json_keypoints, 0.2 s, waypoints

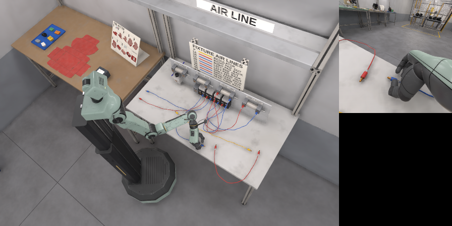R 600 -30 21, 39 -20 -90, -43 -90 1, 12, tips 22 34 129, 23 79 131, 8 53 89, -13 49 79. Base. Camera 609 -826 1925, -12 50 -86, 99 -2 -15
{"arm": {"points": [552.8, -7.0, 129.3, 606.6, -15.9, 21.2, 592.8, -45.0, 21.5], "thumb": [22.2, 34.4, 128.7], "index": [23.3, 78.5, 130.6], "middle": [8.2, 52.6, 89.2], "ring": [-13.4, 48.5, 79.4]}, "base": [0.0, 0.0, 0.000]}

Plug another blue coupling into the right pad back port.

{"arm": {"points": [552.8, -7.0, 126.2, 606.7, -15.8, 18.1, 592.8, -45.1, 18.5], "thumb": [22.5, 34.0, 128.8], "index": [23.0, 78.7, 130.2], "middle": [7.4, 52.6, 88.7], "ring": [-13.3, 48.5, 79.5]}, "base": [0.2, 0.0, 0.000]}
